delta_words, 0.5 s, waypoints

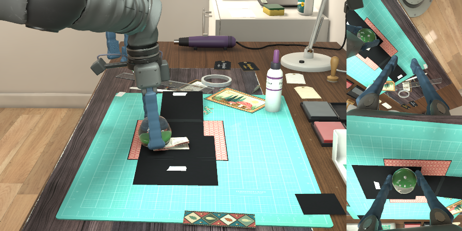R -45 442 969, 9 100 2, -16 0 99, 66. L -122 315 1124, 0 100 0, -63 0 78, 40. Camera 475, 0 38 92, 100 1 0

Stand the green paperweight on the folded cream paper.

R right 15 up 3 near 3 tipaway 0 close 10 L right 0
